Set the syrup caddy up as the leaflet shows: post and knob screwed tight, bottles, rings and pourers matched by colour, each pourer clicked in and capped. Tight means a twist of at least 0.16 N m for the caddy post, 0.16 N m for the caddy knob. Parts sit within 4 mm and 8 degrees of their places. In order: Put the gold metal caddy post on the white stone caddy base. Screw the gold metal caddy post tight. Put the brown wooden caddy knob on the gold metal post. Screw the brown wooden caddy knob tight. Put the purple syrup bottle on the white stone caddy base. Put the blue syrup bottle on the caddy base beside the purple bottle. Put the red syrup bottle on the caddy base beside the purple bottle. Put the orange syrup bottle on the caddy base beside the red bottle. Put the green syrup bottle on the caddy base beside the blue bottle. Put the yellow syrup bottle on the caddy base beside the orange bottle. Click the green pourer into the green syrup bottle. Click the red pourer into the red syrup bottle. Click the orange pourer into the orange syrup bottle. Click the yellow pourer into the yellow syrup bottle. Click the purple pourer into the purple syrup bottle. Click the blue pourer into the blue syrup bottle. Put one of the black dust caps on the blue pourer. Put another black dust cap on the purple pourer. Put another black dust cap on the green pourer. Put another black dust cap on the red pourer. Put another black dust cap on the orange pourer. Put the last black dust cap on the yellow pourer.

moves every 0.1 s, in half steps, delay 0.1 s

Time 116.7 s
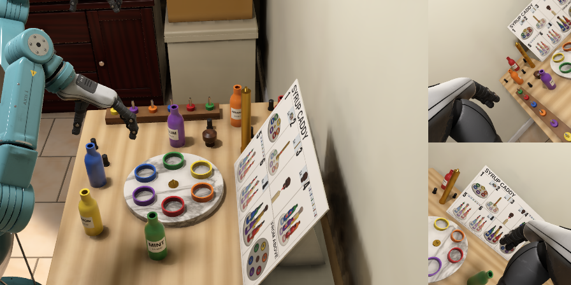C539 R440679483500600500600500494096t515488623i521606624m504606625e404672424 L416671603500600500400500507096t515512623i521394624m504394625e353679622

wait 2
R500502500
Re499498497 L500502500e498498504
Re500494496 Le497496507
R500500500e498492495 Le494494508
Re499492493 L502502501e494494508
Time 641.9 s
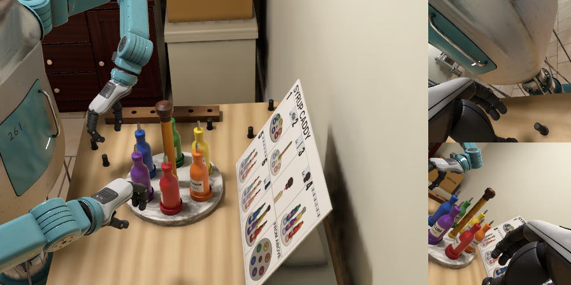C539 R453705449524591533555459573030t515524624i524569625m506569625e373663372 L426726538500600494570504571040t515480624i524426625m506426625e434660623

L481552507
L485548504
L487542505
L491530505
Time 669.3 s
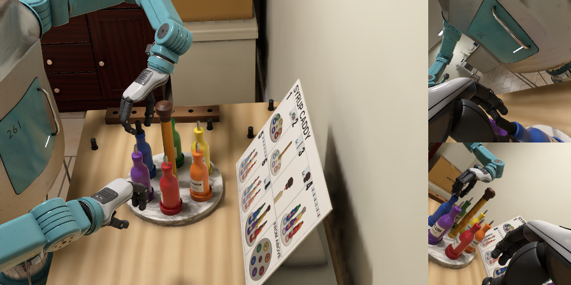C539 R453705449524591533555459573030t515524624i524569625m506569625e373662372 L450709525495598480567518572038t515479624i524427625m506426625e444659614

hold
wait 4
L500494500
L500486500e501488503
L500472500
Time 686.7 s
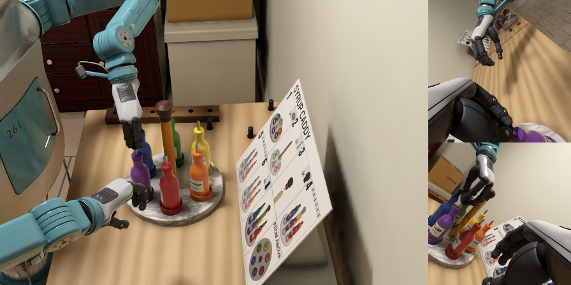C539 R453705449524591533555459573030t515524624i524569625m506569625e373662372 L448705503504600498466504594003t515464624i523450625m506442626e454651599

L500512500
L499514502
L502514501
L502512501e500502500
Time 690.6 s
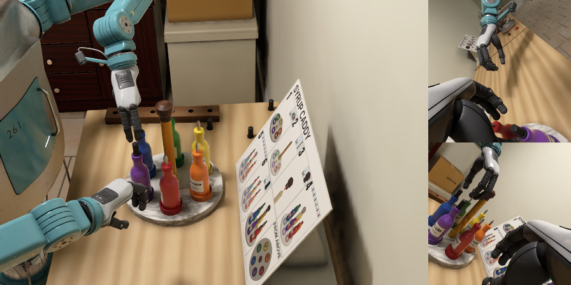C539 R453705449524591533555459572030t515524624i524569625m506569625e373662372 L447697507504600497471504596040t515481624i524426625m507426625e452647602

L492496569501526498500
L502502580500512500500
L515504591500498500500
L524504595502486501500
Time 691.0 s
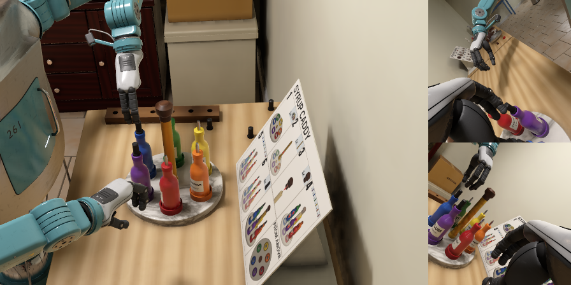C539 R453705449524591533555459572030t515524624i524569625m506569625e373662372 L447697523504600496484504599040t515481624i524426625m507426625e440648618

L530504593502480501500
L532508592502478501500
L532514592502476501500
L538524584502472501500
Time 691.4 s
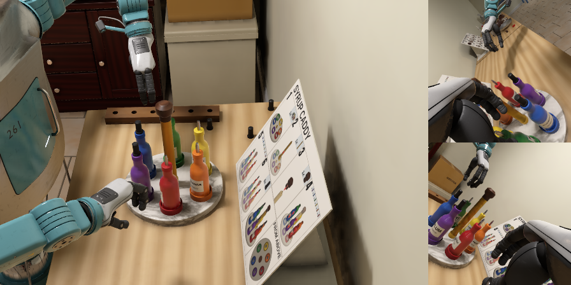C539 R453705449524591533555459572030t515524624i524569625m506569625e373662372 L454698543504600497470504595040t515481624i524426625m507426625e420651632

L547534570500468500500
L550542554501466498500
L548546540503464499500
L546546534502464501500
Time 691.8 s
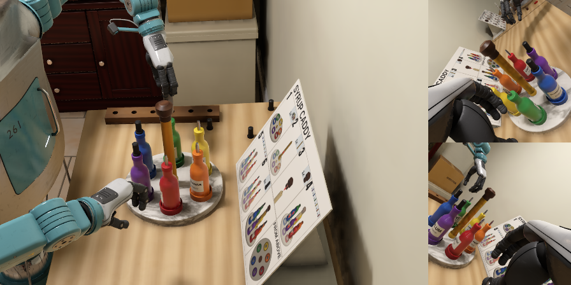C539 R453705449524591533555459573030t515524624i524569625m506569625e373662372 L463705557505600498449504586040t515481624i524426625m507426625e408653636

L548546535500466500500
L548546533501466498500
L547546531501466498500
L547546533501466498500
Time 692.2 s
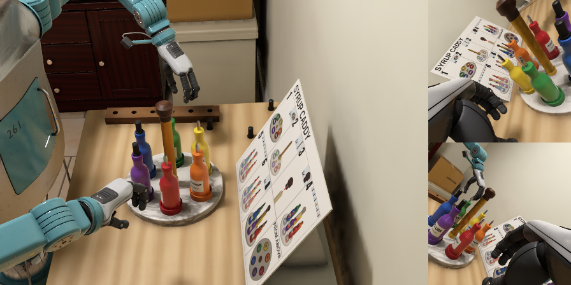C539 R453705449524591533555459573030t515524624i524569625m506569625e373662372 L473715564505600500429503570040t515481624i524426625m507426625e409654636

L546548534500466500500
L547550533500466500500
L545554527501470498500
L536556521501478498500
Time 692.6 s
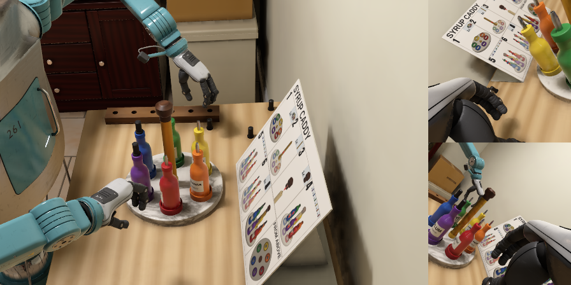C539 R453705449524591533555459573030t515524624i524569625m506569625e373662372 L483726570504600501414503550040t515481624i524426625m507426625e414656634

L528556515500488500500
L519550511e527506488
L511542510
L508526506
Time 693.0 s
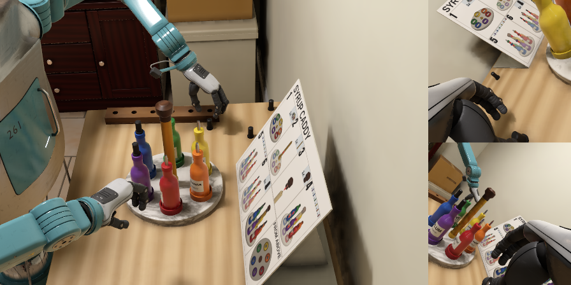C539 R453706449524591533556459573030t515524624i524569625m506569625e373662372 L489737573504600501410503544040t515481624i524426625m507426625e420658632

L503518503
L501508503
hold
hold
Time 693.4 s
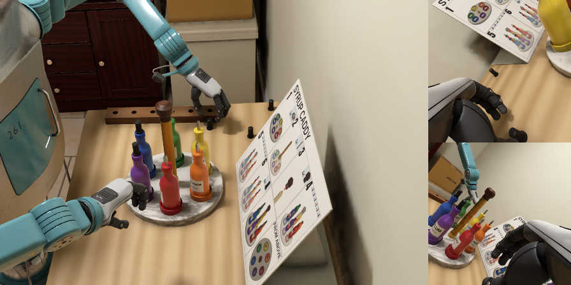C539 R453705449524591533555459573030t515524624i524569625m506569625e373662372 L489740574504600501410503544040t515481624i524426625m507426625e422659631

hold
L499504502t500499500
L497510501501498498500t500498500i500502500m500502500
L495516502t500497500
L495520502t500494499i499503499m499504499
L497522503t500501500i499500500m499500500
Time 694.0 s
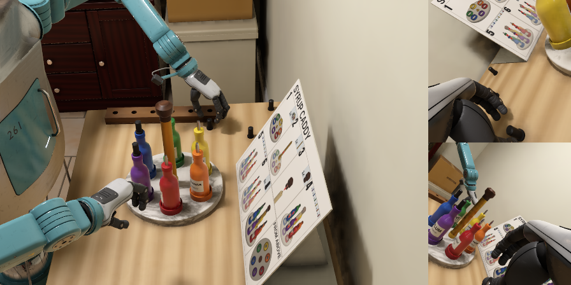C539 R453705449524591533555459573030t515524624i524569625m506569625e373662372 L489742574505600502410504543037t515479624i524428625m507427625e422659631

L497520503t500498500i500502500m500502500
L499516502t500501501i500500501
L499512502t500498500
L500506500t500493499i500503499m500504499
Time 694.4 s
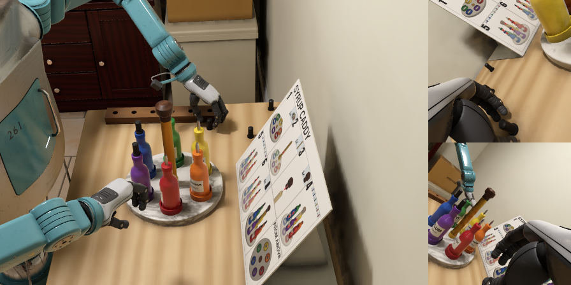C539 R453705449524591533555459573030t515524624i524569625m506569625e373662372 L488747575505600502410504543033t515477624i524429625m506429625e423661630

Lt500499500i500501500m500499500
Lm500499500
Lt500503501
hold
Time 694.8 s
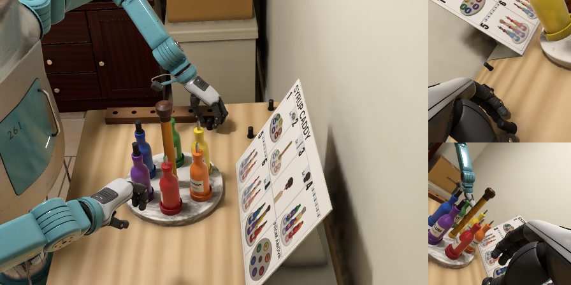C539 R453705449524591533555459573030t515524624i524569625m506569625e373662372 L488747575505600502410504543030t515475624i524430626m507430625e423661630

Lt500499500i500501500m500501500
Lt500495499i500503499m500502499
Lt500497500i500503500m500502500
Li500501500m500500501
Lt500496499i500502500m500502500
Lt500501500i501500500m500499500
Lt500497499i500502499m500502499
Lt500501500i500502500m500502500
Lt500497500i500504500m500504500
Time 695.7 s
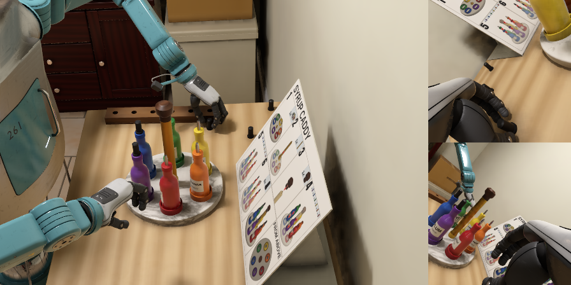C539 R453705449524591533555459573030t515524624i524569625m506569625e373662372 L488747575505600502410504543024t515472624i524434625m507432625e423661630

Lt500498501m500504501
Li500504500m500504500
Lt500497500i500504500m500505500
Lt500496500i500504500m500505500
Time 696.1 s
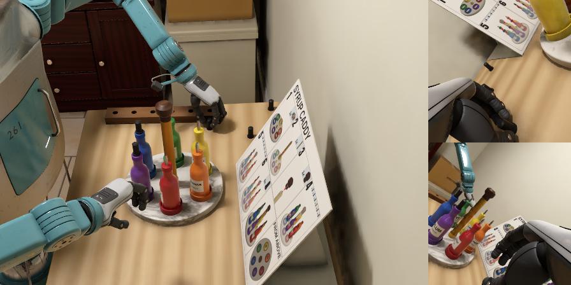C539 R453705449524591533555459573030t515524624i524569625m506569625e373662372 L488747575505600502410504543017t515470624i524438625m507437625e423661630

Lt500496500i500504500m500505500
Lt500496500i500505500m500505500
Lt500496500i500505500m500505500
Lt499500500i500505500m500501500
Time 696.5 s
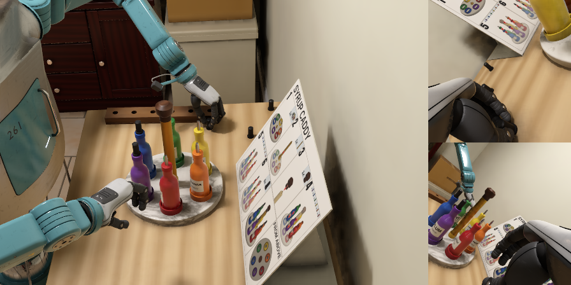C539 R453705449524591533555459573030t515524624i524569625m506569625e373662372 L488747575505600502410504543008t516466625i524443625m507442625e423661630

Lt500498499i499501499m500501499
Lt500493498i499502499m500503498
Lt501488496i499503498m499505497
Lt501491498i499503499m500503499
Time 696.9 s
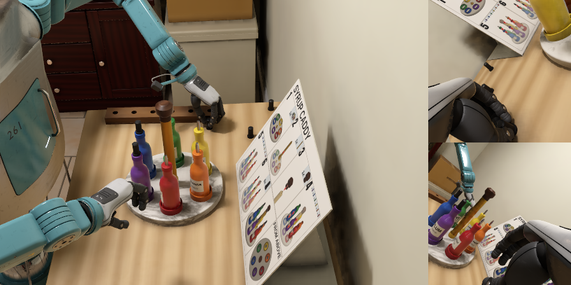C539 R453705449524591533555459573030t515524624i524569625m506569625e373662372 L488747575505600502410504543007t515465624i524444625m507443625e423661630

Lm500504499
Lt500493498i499504499
hold
hold
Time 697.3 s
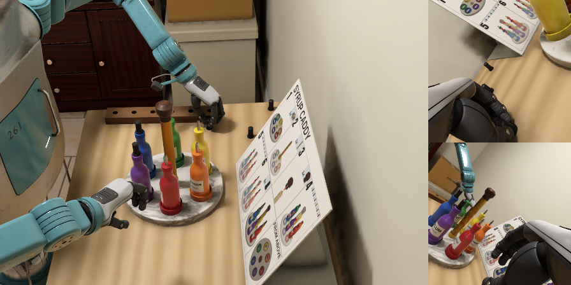C539 R453705449524591533555459573030t515524624i524569625m506569625e373662372 L488747575505600502410504543006t516464624i524444625m507443625e423661630

L500496500
L500490500
L500480500
L499470497
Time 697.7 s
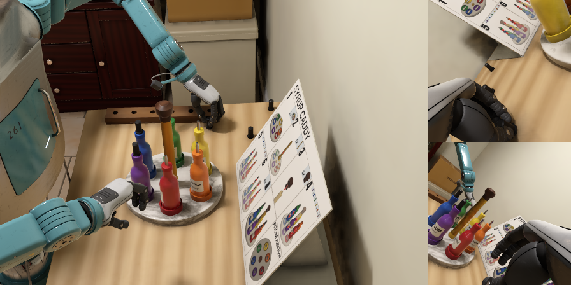C539 R453705449524591533555459573030t515524624i524569625m506569625e373662372 L488746575505600502410504543006t516464624i524444625m507444625e423661630

L498460495500502500500
L494452489500504500500
L490444478500508500500
L485438471500510500500
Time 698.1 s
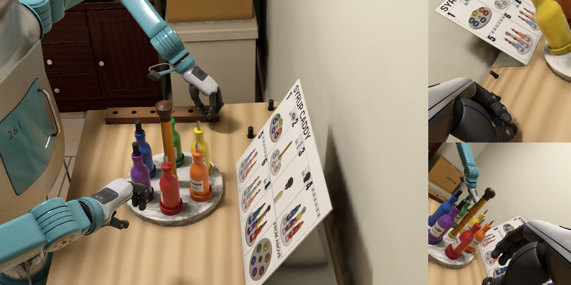C539 R453705449524591533555459573030t515524624i524569625m506569625e373662372 L487737573505600502411504545006t516464624i524444625m507444625e420658632

L482430463500514500500
L479424455500516500500
L476422452500518500500
L473426450500518500500t500491497
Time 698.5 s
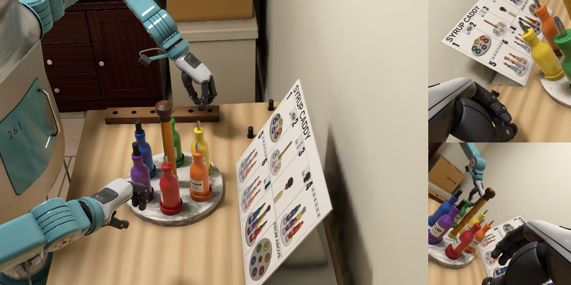C539 R453705449524591533555459573030t515524624i524569625m506569625e373662372 L483722565506600501416504554006t516464624i524444625m507444625e417656633

L469434448499518502500t500490497i499505498m499505497
L466440445499518502500
L467444443500516500500t500489497m499506497
L467450443500516500500m500505498e528482487
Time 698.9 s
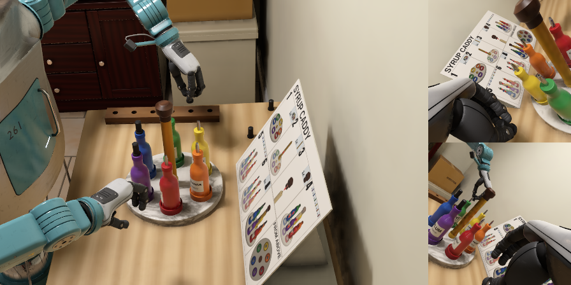C539 R453705449524591533555459573030t515524624i524569625m506569625e373662372 L476708554506600500424504564005t516464624i524445625m506444625e419654632

L466456445499514502500
L467462447499514502500
L472470452500512500500
L476480456500510500500
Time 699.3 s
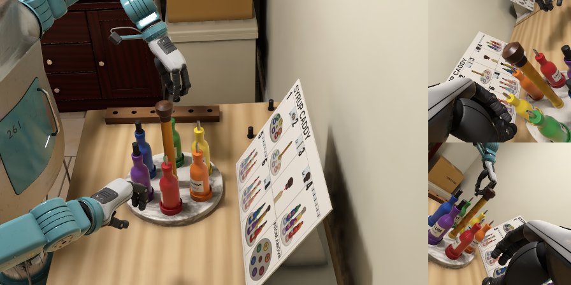C539 R453705449524591533555459573030t515524624i524569625m506569625e373662372 L469699542506600500431504572005t516464624i524444625m506444625e425651629

L481496465
L488510474
L491516485
L495512491
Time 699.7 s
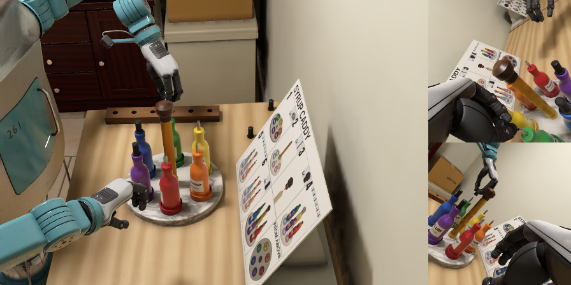C539 R453705449524591533555459573030t515524624i524569625m506569625e373662372 L466698536506600500433504574005t516464624i524444625m506444625e431649626

L499506497
hold
hold
hold
L500502500498500499500
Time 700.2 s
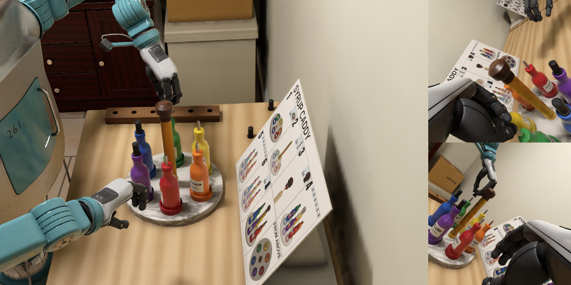C539 R453705449524591533555459573030t515524624i524569625m506569625e373662372 L465700535506600500433504574005t516464624i524444625m506444625e432650625

L501504503
L501504503497500497500
L501506503
L500508500
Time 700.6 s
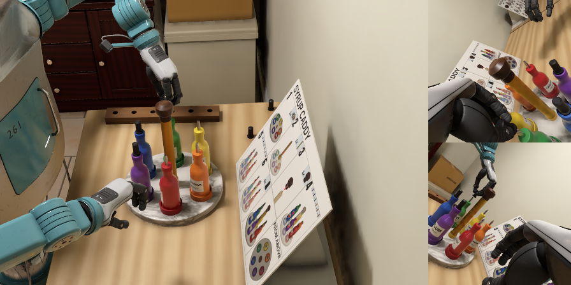C539 R453705449524591533555459573030t515524624i524569625m506569625e373662372 L465700535507600498433506574005t516464624i524444625m506444625e431651626

L500508500
L501508498
L500508500
L502508501
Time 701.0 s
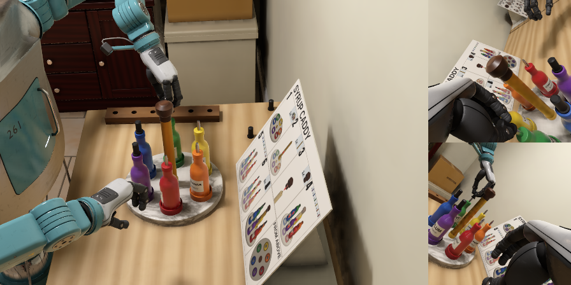C539 R453705449524591533555459573030t515524624i524569625m506569625e373662372 L466702535507600498433506574005t516464624i524444625m506444625e430651626

L501508503
L499510502
L500510500
L500512500
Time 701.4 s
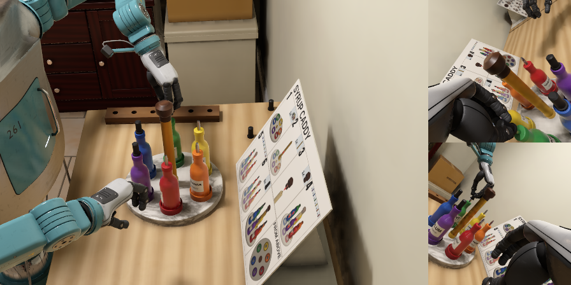C539 R453705449524591533555459573030t515524624i524569625m506569625e373662372 L465704536507600498433506574005t516464624i524444625m506444625e430652626

L501512498
L499512497
L498512499e503498499
L500512500
